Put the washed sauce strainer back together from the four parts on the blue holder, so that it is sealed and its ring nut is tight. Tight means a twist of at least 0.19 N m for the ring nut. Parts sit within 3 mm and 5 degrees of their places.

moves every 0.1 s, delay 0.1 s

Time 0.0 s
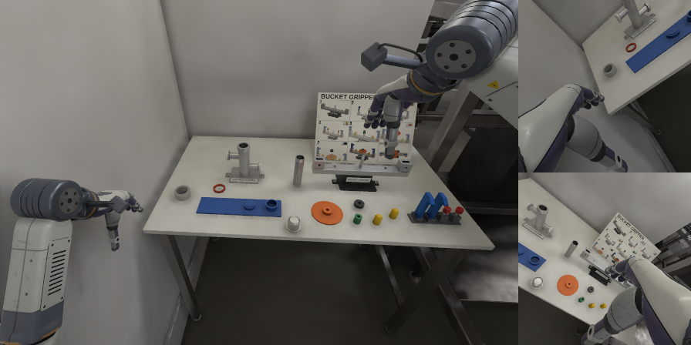C539 R563566357500600500506500600096t515488623i521606624m504606625r487607622l472604602e620557289 L420624348500600500494500400096t515512623i521394624m504394625r487393622l472396602e411631265

hold
R500497500 L500497500
R500490500e500491500 L500491500e500491500
R500481500e500482500 L500482500e500482500
R500474500e500475500 L500475500e500476501
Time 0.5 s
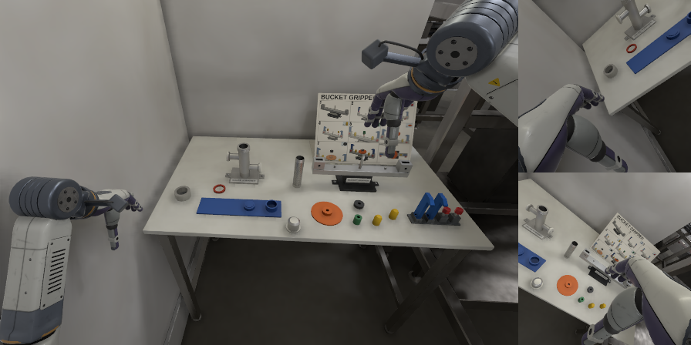C539 R563565357500600500506500600096t515488623i521606624m504606625r487607622l472604602e620557289 L420624348500600500494500400096t515512623i521394624m504394625r487393622l472396602e411631265

R500473499e499475501 L500473499e499476503
R500476500e499477501 L500475500e499477502
R500479500e500479500 L500478500e500478500
R500481501e501479500 L500481501e501479498
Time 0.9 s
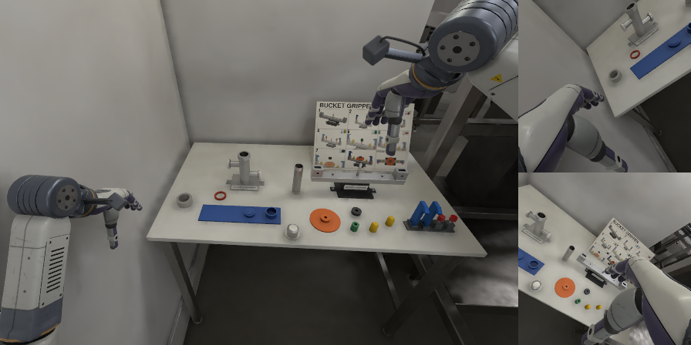C539 R563564357500600500506500600096t515488623i521606624m504606625r487607622l472604602e620556289 L420623348500600500494500400096t515512623i521394624m504394625r487393622l472396602e411630266

R500486500e501482499 L500486500e502481496
hold
hold
hold
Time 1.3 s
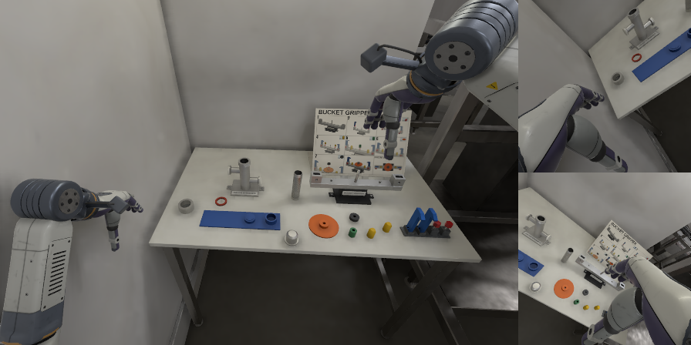C539 R563566357500600500506500600096t515488623i521606624m504606625r487607622l472604602e620557289 L420625348500600500494500400096t515512623i521394624m504394625r487393622l472396602e411631265

L500499501
hold
hold
B501500495
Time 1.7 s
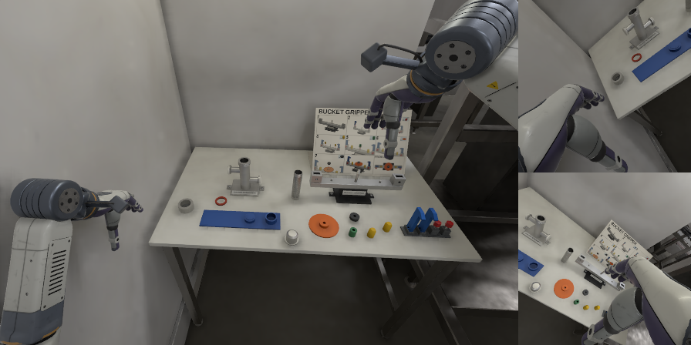C539 R563566357500600500506500600096t515488623i521606624m504606625r487607622l472604602e620557289 L420624348500600500494500400096t515512623i521394624m504394625r487393622l472396602e411631265

R500499500 B504500484
B507500470
B510500456
B513501445
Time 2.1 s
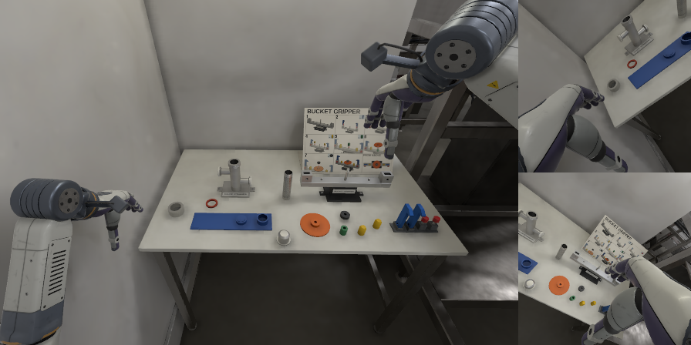C539 R563565357500600500506500600096t515488623i521606624m504606625r487607622l472604602e621557289 L420624349500600500494500400096t515512623i521394624m504394625r487393622l472396602e412631265

B515502436
B517502428
B518503425
B518504423
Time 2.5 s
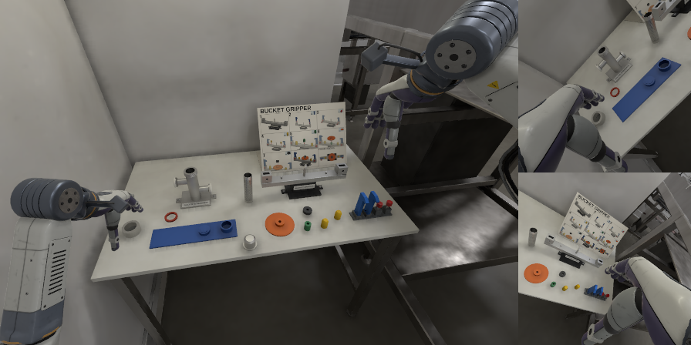C539 R563565357500600500506500600096t515488623i521606624m504606625r487607622l472604602e620557289 L420624348500600500494500400096t515512623i521394624m504394625r487393622l472396602e411631265

B517505425
B516506427
B514506434
B512505444
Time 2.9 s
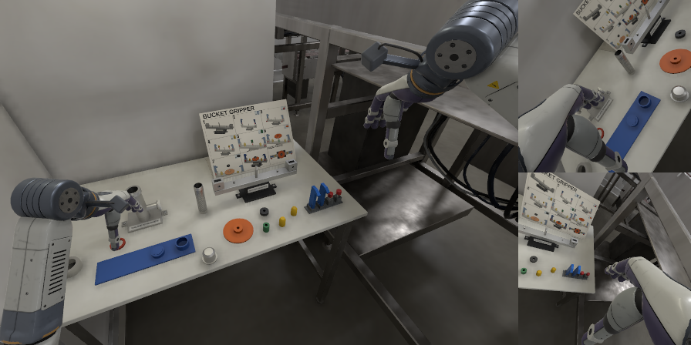C539 R563566357500600500506500600096t515488623i521606624m504606625r487607622l472604602e620557288 L420624348500600500494500400096t515512623i521394624m504394625r487393622l472396602e411631265

B510505455
B506504468
B503502481
hold
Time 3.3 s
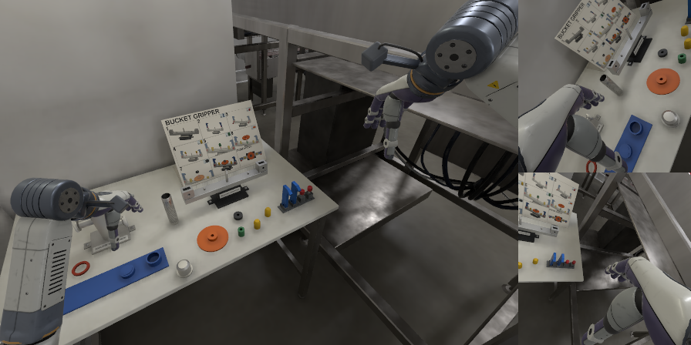C539 R563566357500600500506500600096t515488623i521606624m504606625r487607622l472604602e620557288 L420624348500600500494500400096t515512623i521394624m504394625r487393622l472396602e411631264

hold
hold
hold
hold
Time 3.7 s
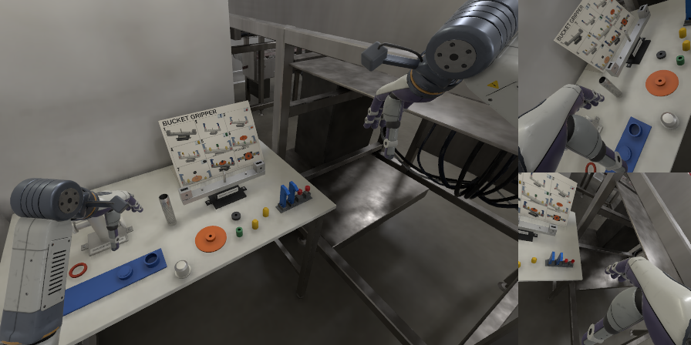C539 R563565357500600500506500600096t515488623i521606624m504606625r487607622l472604602e620557289 L420624348500600500494500400096t515512623i521394624m504394625r487393622l472396602e411631265

hold
hold
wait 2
Li501500500r500516501l500505502
Li502500500m501500500r500543492l502529507
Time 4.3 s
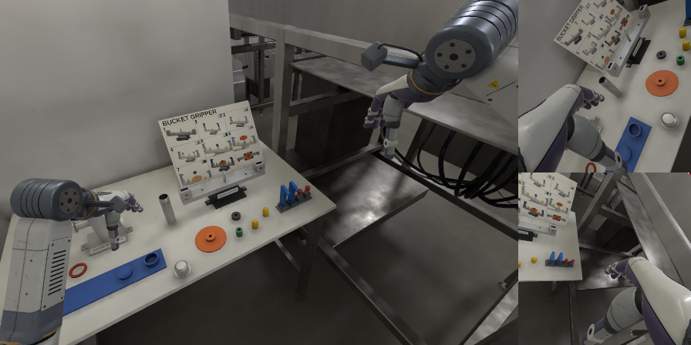C539 R563565357500600500506500600096t515488623i521606624m504606625r487607622l472604602e620557289 L420624348500600500494500400096t515512623i521394624m504394625r487397622l472397603e411631265

Li502500500m502500500r502562465l506558491
Lr503547448l507558463
Ll505532455
Ll501507468
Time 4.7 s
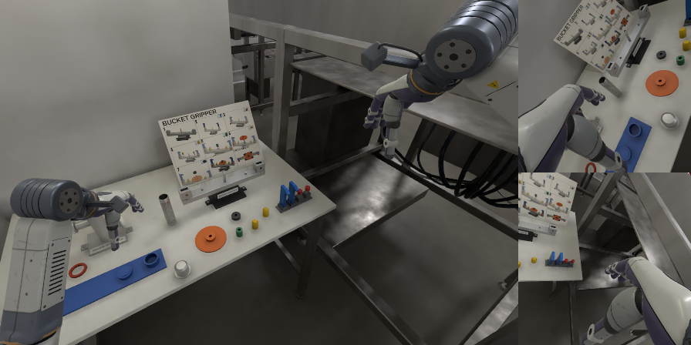C539 R563565357500600500506500600096t515488623i521606624m504606625r487607622l472604602e620557289 L420624348500600500494500400096t515512623i523394624m506394625r490460574l479462573e411631265

Ll500500490
L500500501t500497501i500504501m500504500r500499496l500499495
L500502516500503500500t500488501i500515501m500512500
L501505535500507500500m500512500
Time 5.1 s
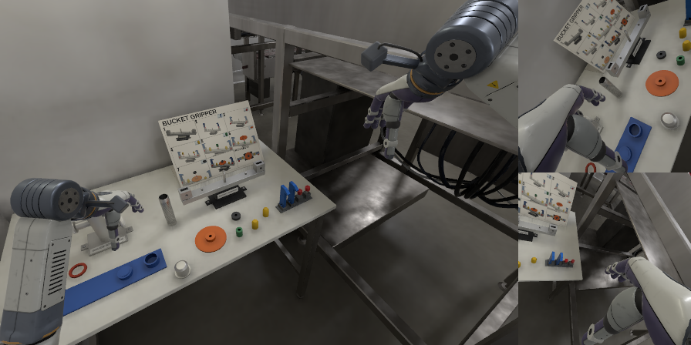C539 R563565357500600500506500600096t515488623i521606624m504606625r487607622l472604602e620557289 L420625351500600500493500400093t515508624i523401626m506399625r490460567l478461560e411631266

L501507549500510500500t500488500i501511500m500512500r500500499
L501507552500510500500t500489500i501511500m500512500
L501507552501510500500t500487500i500512500m500512500
L501506551501510500500t500496500i499500500m500504500
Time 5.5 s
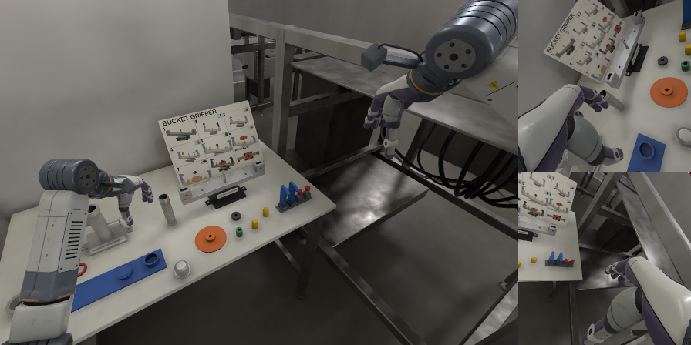C539 R563566357500600500506500600096t515488623i521606624m504606625r487607622l472604602e620557288 L420627370500600499479499402061t515492624i524418626m506415625r490460566l478461560e412624279

L501507551501510500500t501486499i499504499m500506499r500500498l501500499
L501507551501510500500t500496500i500503500m500505500r500500499l501500500
L502509548501510500500t500496500
L502511543501510500500t500490499i500506500m500506499l500500499
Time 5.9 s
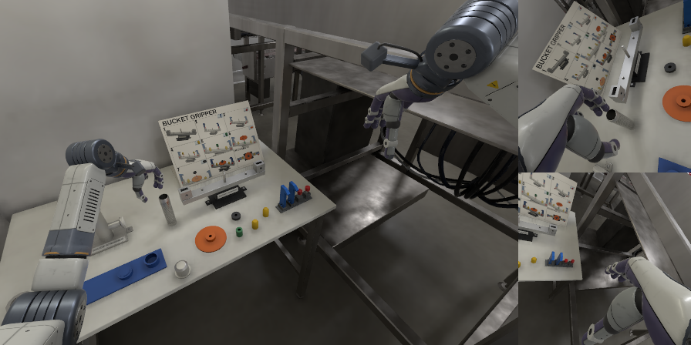C539 R563565357500600500506500600096t515488623i521606624m504606625r487607622l472604602e620557289 L420631390500600499466499406048t515484624i523421625m506421625r490460565l479461559e415613294

L501516533501509500500t500501500i500501500m501500500r500500501l500500501
L500520522502507500500
L501517510501505500500m500498501l500500501
hold
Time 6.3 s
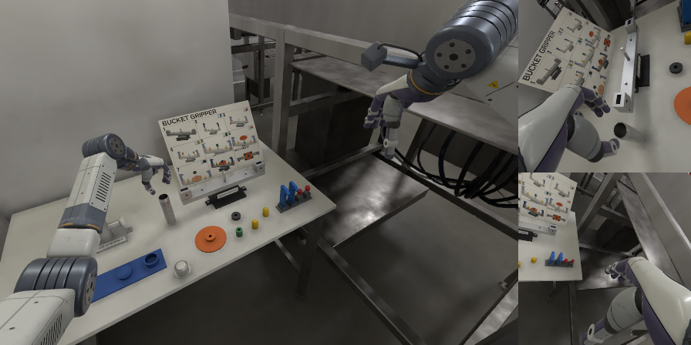C539 R563565357500600500506500600096t515488623i521606624m504606625r487607622l472604602e620557289 L421637400500600499456499410047t515484624i523422625m507422625r490460566l479461560e418606301

L500501501
L500500500501500500500
L500500500
hold
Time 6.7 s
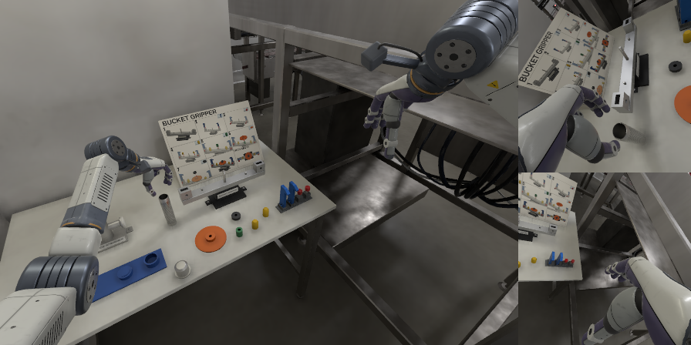C539 R563565357500600500506500600096t515488623i521606624m504606625r487607622l472604602e620557289 L421638400500600500456500410048t515485624i523422625m506422625r490460566l479461560e418606301

L500505500
L500517499
L500526499
L500523499
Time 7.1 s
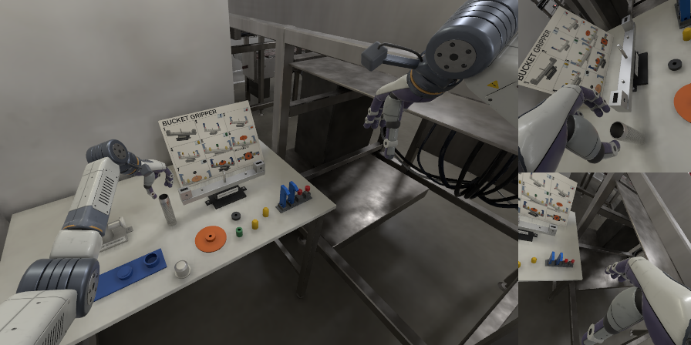C539 R563565357500600500506500600096t515488623i521606624m504606625r487607622l472604602e620557289 L421643400500600500456500410048t515485624i523422625m506422625r490460566l479461560e418608300

L500515500
L500510500
L500509500
hold
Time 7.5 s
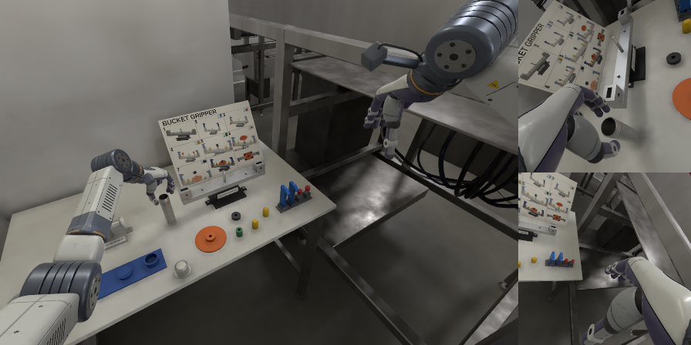C539 R563565357500600500506500600096t515488623i521606624m504606625r487607622l472604602e620557289 L421648400500600500456500410048t515485624i523422625m506422625r490460566l479461560e419609300

hold
hold
Lt500490500i500510500m500510500
Lt500487500i500512500m500512500
Lt500488500i500511500m500512500
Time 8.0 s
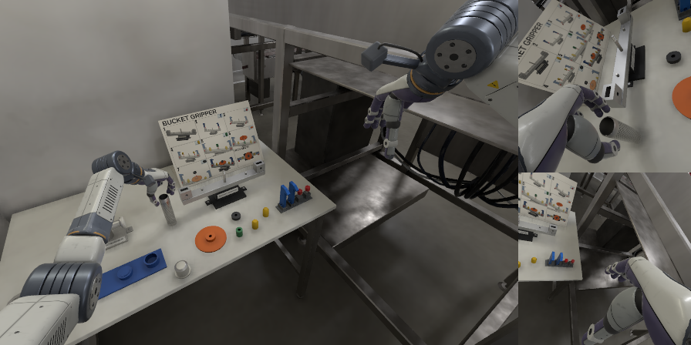C539 R563565357500600500506500600096t515488623i521606624m504606625r487607622l472604602e620557289 L421649400500600500456500410038t515480624i523428626m506427626r490460566l479461560e419609299

Lt500497499i500502499m500502499r500500499l500500499
Lt500498499i500501499m500500499r500500497l500500497
Lt500494499i500504499m500502499
L500498500r500500497l500500497
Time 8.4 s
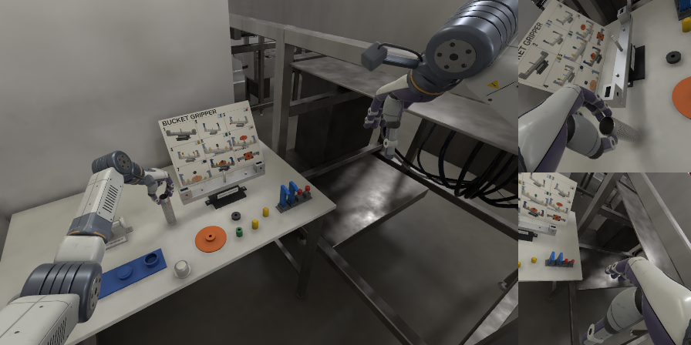C539 R563565357500600500506500600096t515488623i521606624m504606625r487607622l472604602e620557289 L421649400500600500456500410028t515475624i524432625m506432625r490460564l479461558e419609299

L501492500r500500497
L500485500l500499498
L500477500t501495499r500499498
L500472500
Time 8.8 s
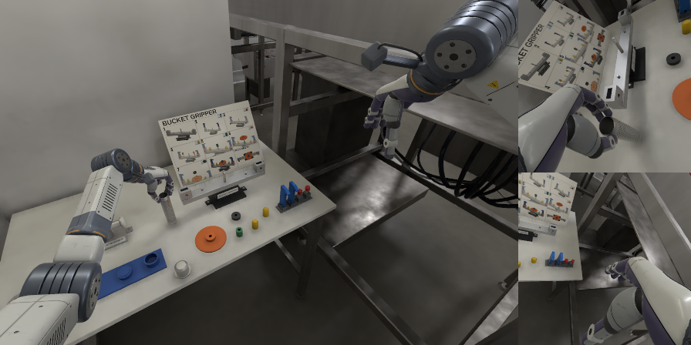C539 R563565357500600500506500600096t515488623i521606624m504606625r487607622l472604602e620557289 L421645400500600500456500410027t515475625i524433625m506433625r490460561l478460555e418608300

L500469500
L500473500
L500485500
L500495500
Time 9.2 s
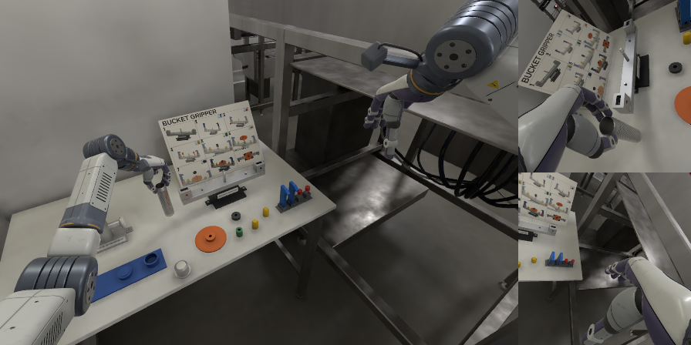C539 R563565357500600500506500600096t515488623i521606624m504606625r487607622l472604602e620557289 L421634400500600500456500410027t515475624i524433625m506433625r490459560l478460555e417606301

hold
hold
L485487495
L470474490
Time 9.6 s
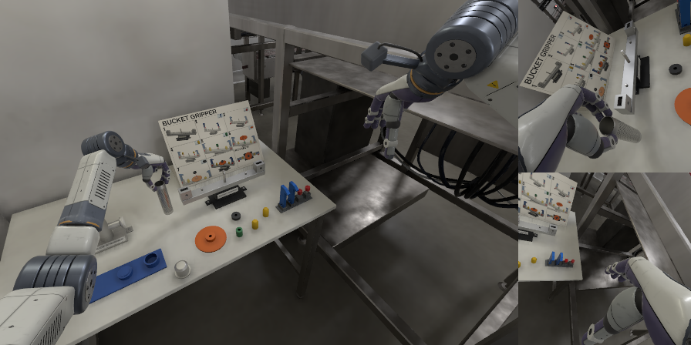C539 R563565357500600500506500600096t515488623i521606624m504606625r487607622l472604602e620557289 L421634400500600500456500410027t515475624i524433625m506433625r490459560l478460555e416605301

L459466486
L460468486
L460468486
L461467487
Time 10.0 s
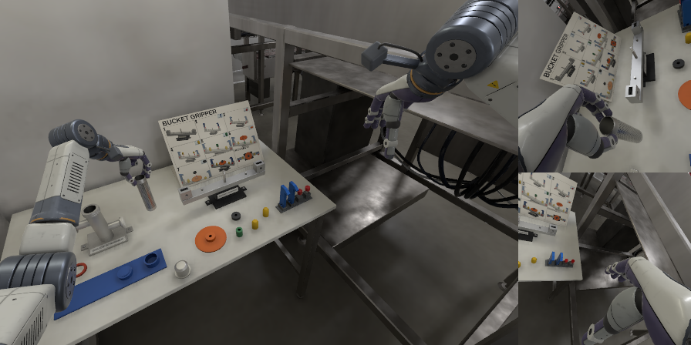C539 R563565357500600500506500600096t515488623i521606624m504606625r487607622l472604602e620557289 L405621395500600500456500410027t515475624i524433625m506433625r490459560l478460555e407600300

L461468487
L460470486
L458474485
L457479485
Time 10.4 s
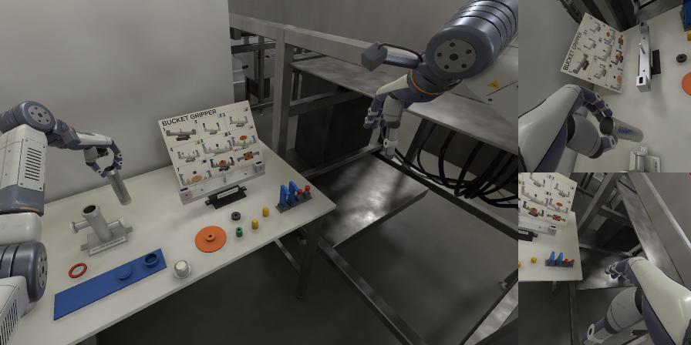C539 R563565357500600500506500600096t515488623i521606624m504606625r487607622l472604602e620557289 L389609389500600500456500410027t515475624i524433626m506433625r490459560l478460555e399592298

L456488485
L458497486
L468509489
L480516494
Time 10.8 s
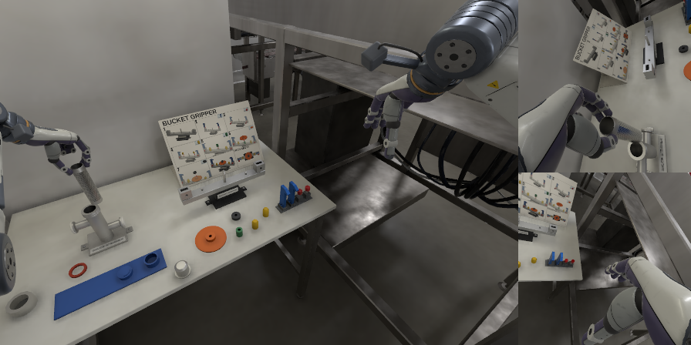C539 R563565357500600500506500600096t515488623i521606624m504606625r487607622l472604602e620557289 L372605383500600500456500410027t515475624i524433625m506433625r490459560l478460555e393587296

L492515497
hold
L500500500
hold
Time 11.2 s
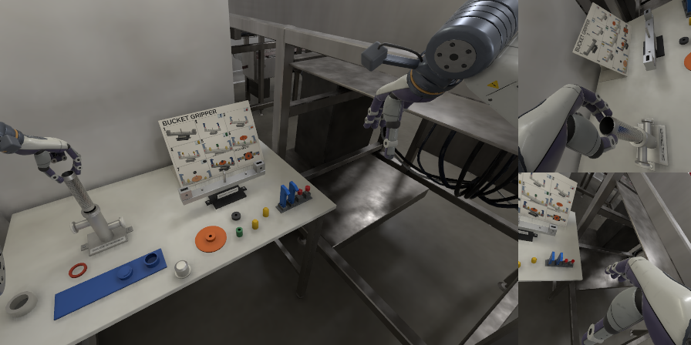C539 R563565357500600500506500600096t515488623i521606624m504606625r487607622l472604602e620557289 L369610382500600500456500410027t515475624i524433625m506433625r490459560l478460555e392588295

Lt502495499
L500501500501499501500
L501503500502500502500
L502505499502500502500
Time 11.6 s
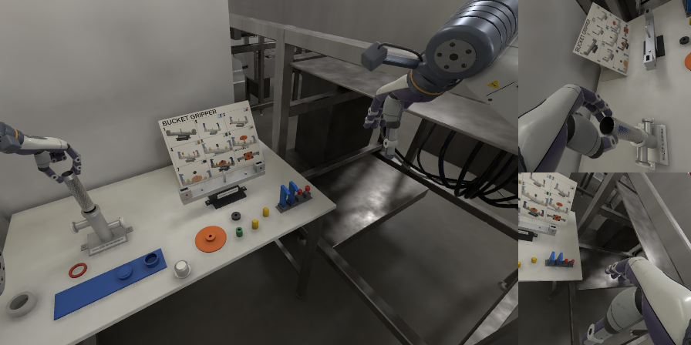C539 R563565357500600500506500600096t515488623i521606624m504606625r487607622l472604602e620557289 L369610382499600501456501410027t516475624i524433626m506434625r490459560l478460555e392589294

L501505500
L500506500
L500505500
L501505500
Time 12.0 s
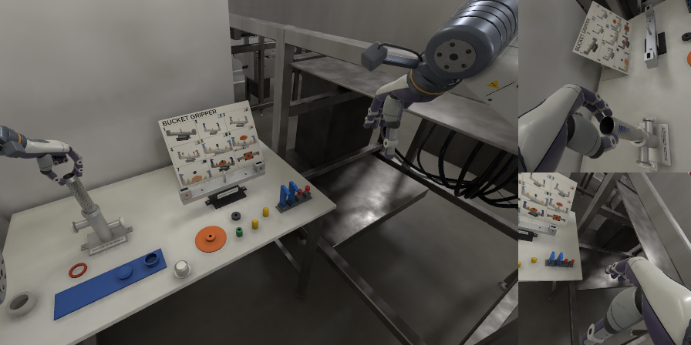C539 R563565357500600500506500600096t515488623i521606624m504606625r487607622l472604602e620557289 L369612382498600503456501410027t517475624i524433625m506434625r490459560l478460555e392591293

hold
hold
hold
L500495500t499495499
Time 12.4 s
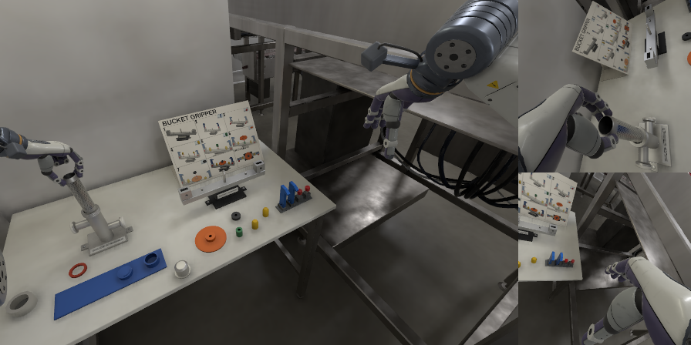C539 R563565357500600500506500600096t515488623i521606624m504606625r487607622l472604602e620557289 L369612382498600503456501410027t517475624i524433625m506434625r490459560l478460555e392591293

L500489500
L500489500
L500494500
hold
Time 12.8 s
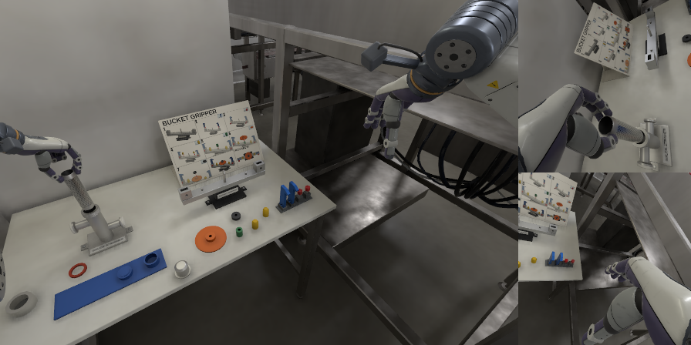C539 R563565357500600500506500600096t515488623i521606624m504606625r487607622l472604602e620557289 L369609382498600502456501410027t516475624i524433625m506434625r490459560l478460555e392590294

hold
hold
L500502500500500501500
L500504500
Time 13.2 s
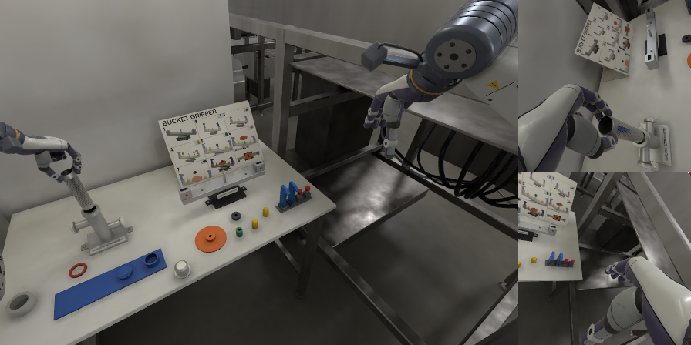C539 R563565357500600500506500600096t515488623i521606624m504606625r487607622l472604602e620557289 L369609382498600502456501410027t515475624i524433625m506433625r490459560l478460555e392590294

L501505499500500501500
L501505499501500501500
L500506500
L500506500
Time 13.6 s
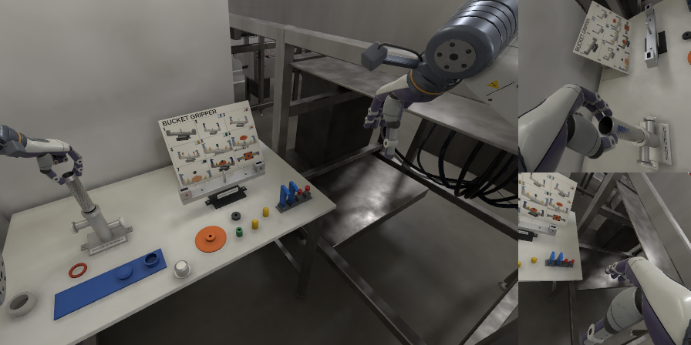C539 R563565357500600500506500600096t515488623i521606624m504606625r487607622l472604602e620557289 L369612382496600503456501410027t515475624i524433625m506433625r490459560l478460555e392592293

L500506500
L500505500
L500503500
hold
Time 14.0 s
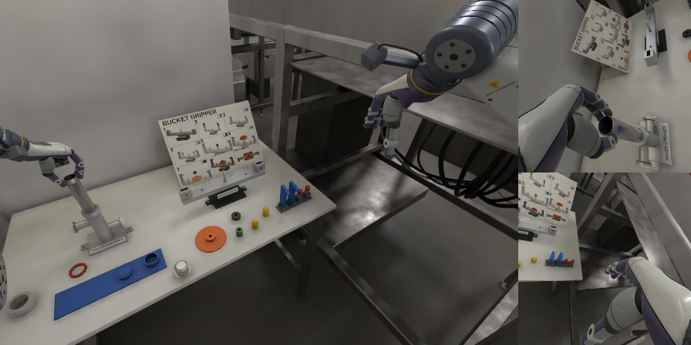C539 R563565357500600500506500600096t515488623i521606624m504606625r487607622l472604602e620557289 L369614382496600503456501410027t515475624i524433625m506433625r490459560l478460555e392593292

hold
hold
L500512500499500500500
L500525500499500499500
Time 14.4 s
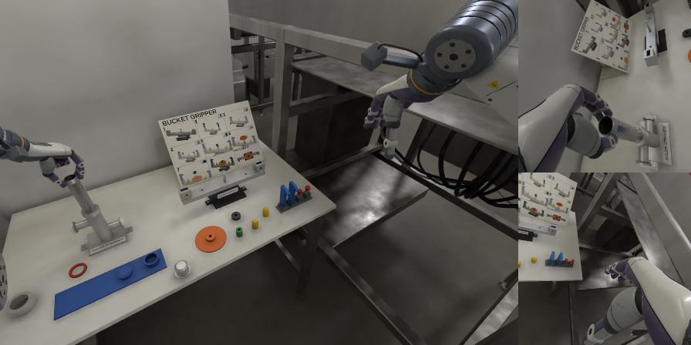C539 R563565357500600500506500600096t515488623i521606624m504606625r487607622l472604602e620557289 L369615382496600503456501410027t515475624i524433625m506433625r490459560l478460555e392593292

L500534500498500499500
L499533500499500498500
L500532501499500498500
L500532500
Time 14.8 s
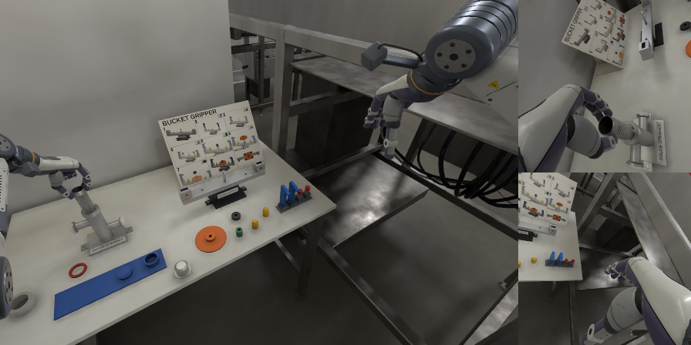C539 R563565357500600500506500600096t515488623i521606624m504606625r487607622l472604602e620557289 L369628382499600501456500410027t515475624i524433625m506433625r490459560l478460555e394596292

L500530500499500499500
L500528500
L500521500
L500514500
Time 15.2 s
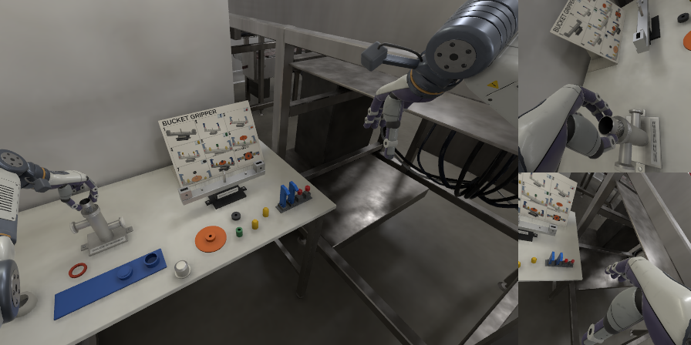C539 R563565357500600500506500600096t515488623i521606624m504606625r487607622l472604602e620557289 L369640382500600500456500410027t515475624i524433625m506433625r490459560l478460555e395598292

hold
hold
Lt501495499
hold
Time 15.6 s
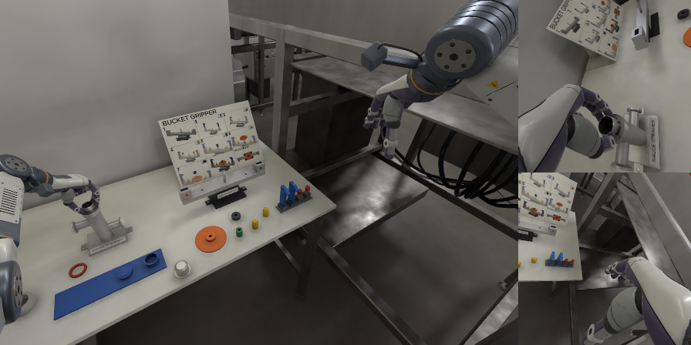C539 R563565357500600500506500600096t515488623i521606624m504606625r487607622l472604602e620557289 L369641382500600500456500410027t515475624i524433625m506433625r490459560l478460555e395598292

hold
L500500499t500497500i499502500
Lt499500500i500501500m500500501
L500500500t500502500i500498500m500498500
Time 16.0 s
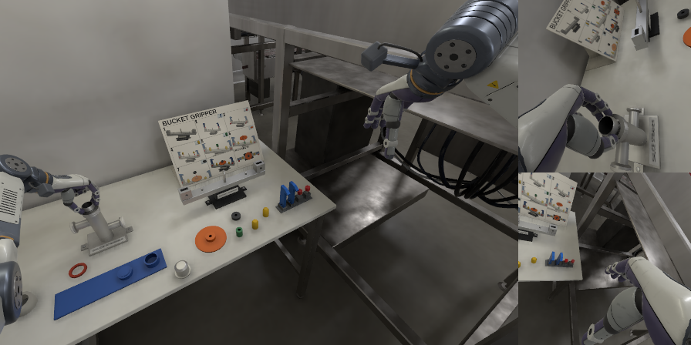C539 R563565357500600500506500600096t515488623i521606624m504606625r487607622l472604602e620557289 L369641382500600500456500410028t516476625i524433626m506433625r490459560l478460555e395599291

Lt500504500i500496500m500495500
Lt500508500i500490500m500491500r500500501l500500501
Lt500506500i500493500m500492500r500501503l500501502
Lt500503500r500502503l501501503
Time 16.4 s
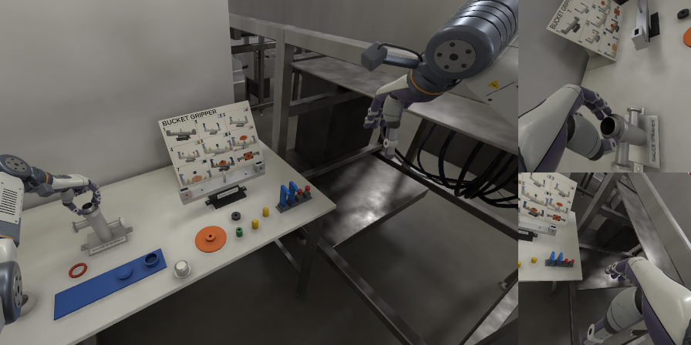C539 R563565357500600500506500600096t515488623i521606624m504606625r487607622l472604602e620557289 L369641382500600500456500410043t515482625i524424626m506425626r490459562l478460556e395598292

Lr500501503l501501503
Ll500500502
Lr500500502l500500502
L500496500r500500502l500500501
L500487500
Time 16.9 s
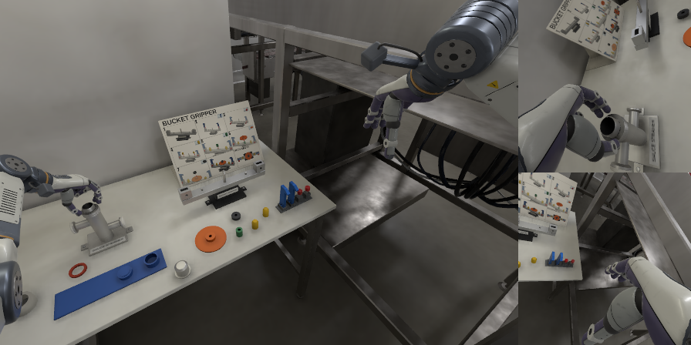C539 R563565357500600500506500600096t515488623i521606624m504606625r487607622l472604602e620557289 L369641382500600500456500410044t515483625i524424626m506423626r491460566l479461559e395598292

L499479498
L498476493
L498481492
hold
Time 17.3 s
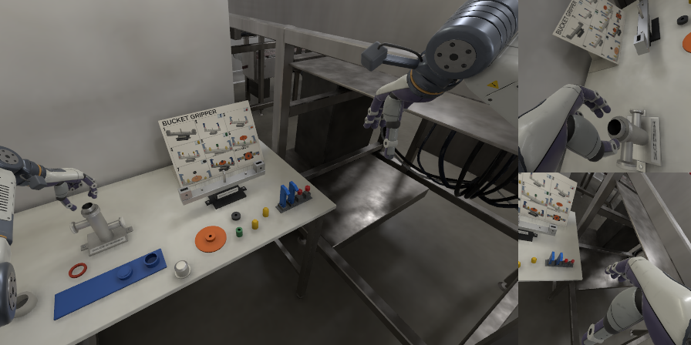C539 R563565357500600500506500600096t515488623i521606624m504606625r487607622l472604602e620557289 L368632380499600500456500410044t515483625i524424626m506423626r491460566l479461559e393598290

L500497499
hold
hold
hold
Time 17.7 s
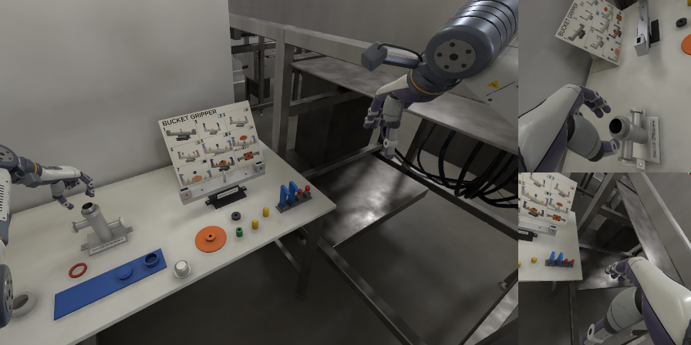C539 R563565357500600500506500600096t515488623i521606624m504606625r487607622l472604602e620557289 L368632380500600500456500410044t515483625i524424626m506423626r491460566l479461559e393598290

Lt500503501i499495501m500505498
Lt499512501i496486501m499520487
Lt500522500i494479500m499528471
Lt500524498i493479498m500526458
Lt500518497i494485497m501512465
